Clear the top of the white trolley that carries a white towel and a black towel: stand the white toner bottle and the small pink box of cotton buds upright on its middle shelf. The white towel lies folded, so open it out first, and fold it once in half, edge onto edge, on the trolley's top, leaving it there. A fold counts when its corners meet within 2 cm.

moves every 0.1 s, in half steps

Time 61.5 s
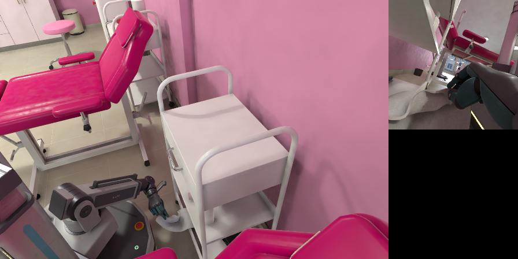C539 R441807443549562439505428431001t515543619i525559622m506558623r492529564l483531556e401782476

hold
hold
hold
hold
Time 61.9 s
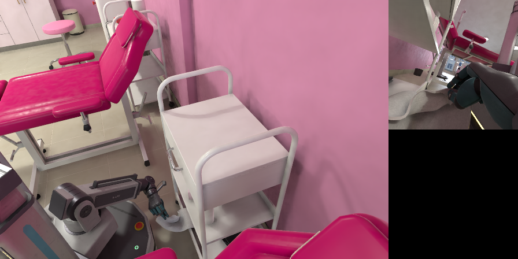C539 R441807443549562439505428431001t515543619i525559622m506558623r492529564l483531556e401782476

hold
R500498500
R500492500e501490502
R501482502e500480500
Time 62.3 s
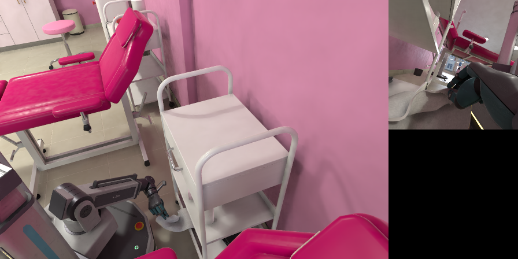C539 R441807443549562439505428431001t515543619i525559622m506558623r492529564l483531556e401781476

R501476502e503476501
R500470500e500470500
R500464500e500464500
R500456500e500456500
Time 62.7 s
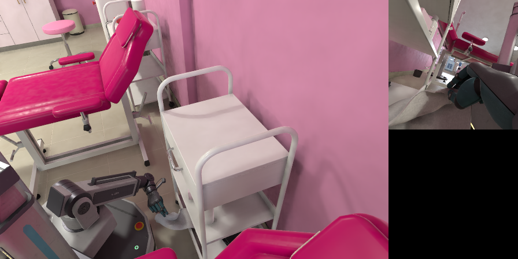C539 R441801443549562439505428431001t515543619i525559622m506558623r492529564l483531556e401775476

R500456500e500454500
R500456500e500454500
R501454502e500454500
R501452502e500452500
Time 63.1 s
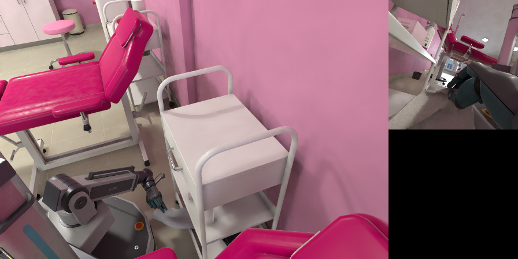C539 R442790443549562439505428431001t515543619i525559622m506558623r492529564l483531556e401765476

R500456500e500456500
R500462500e500460500
R500460500e500458500
R500454500e500454500
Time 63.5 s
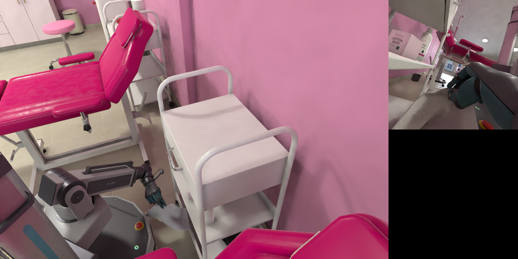C539 R441781443549562439505428431001t515543619i525559622m506558623r492529564l483531556e401755476

R500458500e500456500
R501458502e500458500
R501456502e500454500
R500454500e500454500
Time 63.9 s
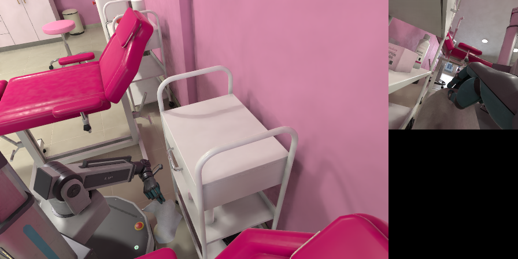C539 R441771443549562439505428431001t515543619i525559622m506558623r492529564l483531556e401746476

R500456500e500456500
R501464502e500462500
R501462502e500460500
R500456500e500454500
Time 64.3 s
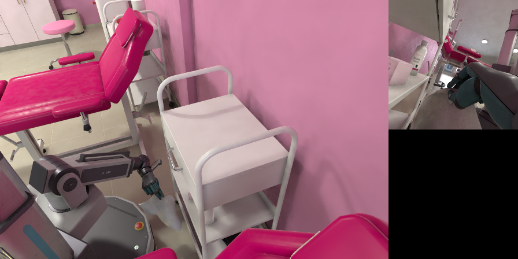C539 R441762443549562439505428431001t515543619i525559622m506558623r492529564l483531556e401737476

R500452500e500452500
R502460499e500460500
R503468501e502466499
R501460502e500460500
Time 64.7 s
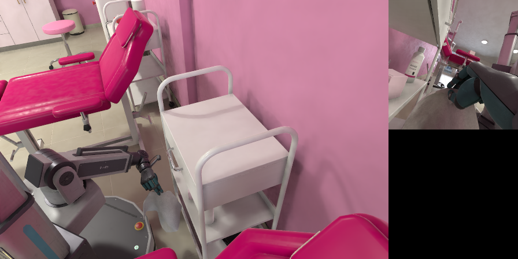C539 R442753443549562439505428431001t515543619i525559622m506558623r492529564l483531556e401728476

R500454500e500452500
R500454500e500454500
R501460502e500460500
R501460502e500460500
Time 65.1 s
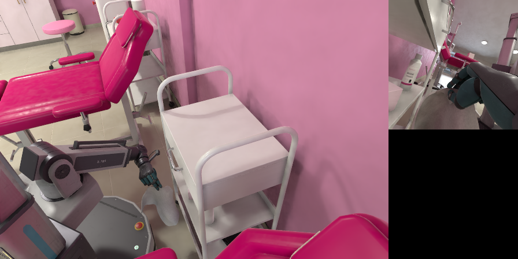C539 R441744443549562439505428431001t515543619i525559622m506558623r492529564l483531556e401719476

R500458500e500456500
R500456500e500454500
R501454502e500454500
R501454502e500454500
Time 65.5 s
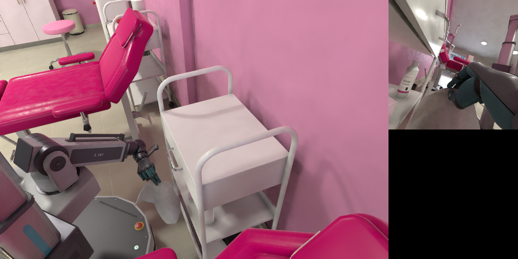C539 R441734443549562439505428431001t515543619i525559622m506558623r492529564l483531556e401709476

R501454502e500454500
R501454502e500454500
R500456500e500454500
R500464500e500462500
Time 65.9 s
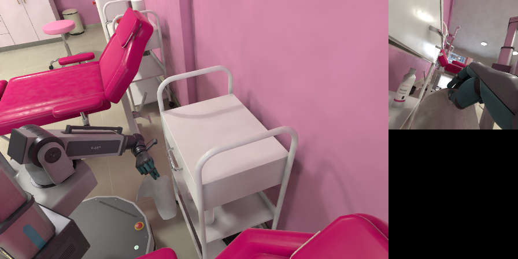C539 R441725443549562439505428431001t515543619i525559622m506558623r492529564l483531556e401699476

R501472502e501470502
R501478502
R503484501e500484500
hold
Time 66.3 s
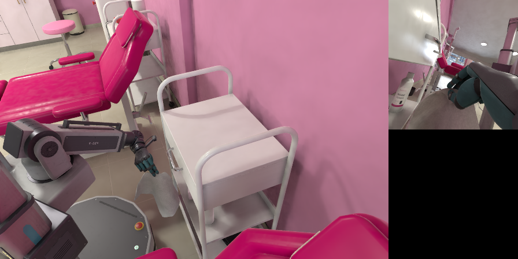C539 R441720443549562439505428431001t515543619i525559622m506558623r492529564l483531556e401694476

hold
hold
hold
hold
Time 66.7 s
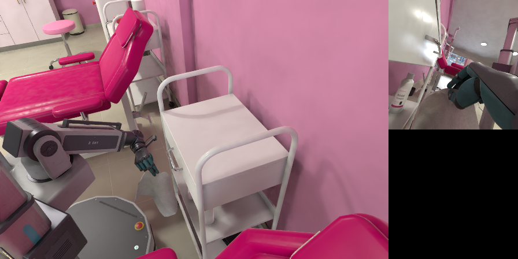C539 R442720443549562439505428431001t515543619i525559622m506558623r492529564l483531556e401694476

hold
hold
hold
hold
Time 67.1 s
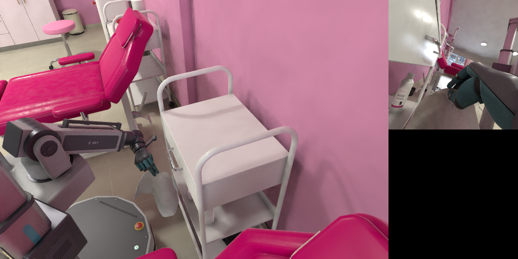C539 R442720443549562439505428431001t515543619i525559622m506558623r492529564l483531556e401694476

hold
hold
hold
hold
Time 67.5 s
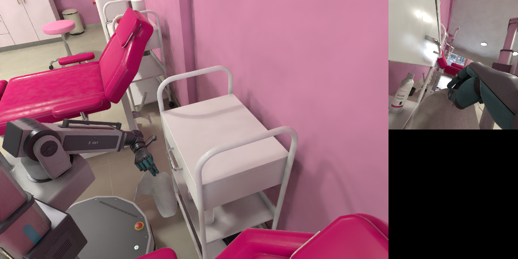C539 R442720443549562439505428431001t515543619i525559622m506558623r492529564l483531556e401694476

hold
hold
hold
hold
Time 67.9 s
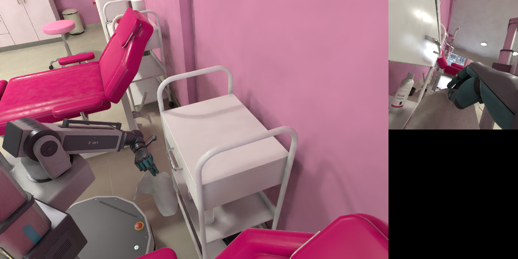C539 R442720443549562439505428431001t515543619i525559622m506558623r492529564l483531556e401694476

hold
hold
hold
hold
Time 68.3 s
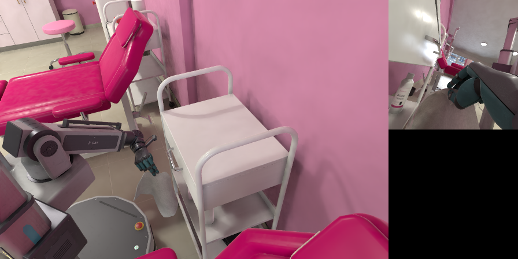C539 R442720443549562439505428431001t515543619i525559622m506558623r492529564l483531556e401694476

hold
hold
hold
hold
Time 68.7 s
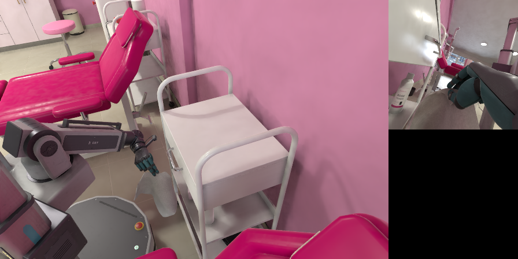C539 R442719443549562439505428431001t515543619i525559622m506558623r492529564l483531556e401694476

hold
hold
hold
hold
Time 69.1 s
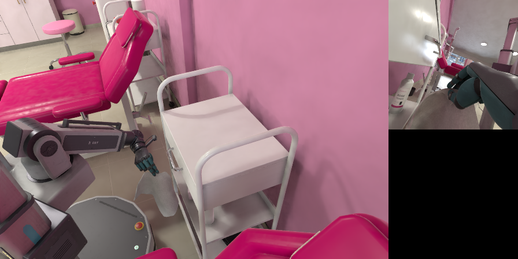C539 R442719443549562439505428431001t515543619i525559622m506558623r492529564l483531556e401694476

hold
hold
hold
hold
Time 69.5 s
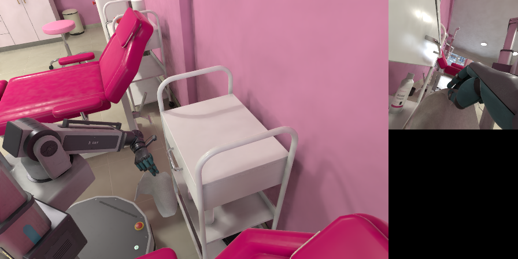C539 R442719443549562439505428431001t515543619i525559622m506558623r492529564l483531556e401694476

hold
hold
hold
hold
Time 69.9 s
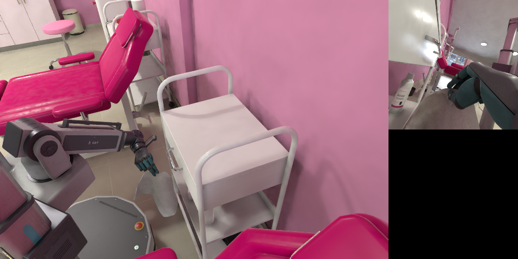C539 R442719443549562439505428431001t515543619i525559622m506558623r492529564l483531556e401694476

hold
hold
hold
hold
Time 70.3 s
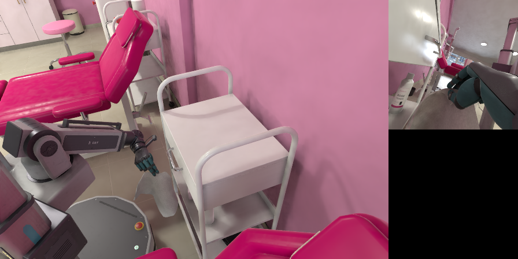C539 R442719443549562439505428431001t515543619i525559622m506558623r492529564l483531556e401694476

hold
hold
hold
hold
